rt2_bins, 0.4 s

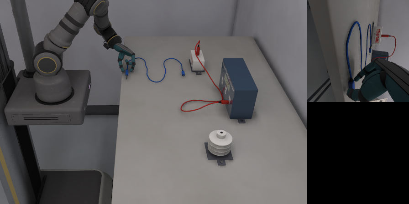R 336 166 15, 0 -71 -71, 100 0 0, 12, tips 13 22 104, 13 56 105, 5 37 62. Base. Camera 400 -1122 791, 3 80 -59, 100 -3 1

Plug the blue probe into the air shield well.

0 128 128 127 128 128 128 233 128 129 128 128 127 129 128 128 128 128 128 128
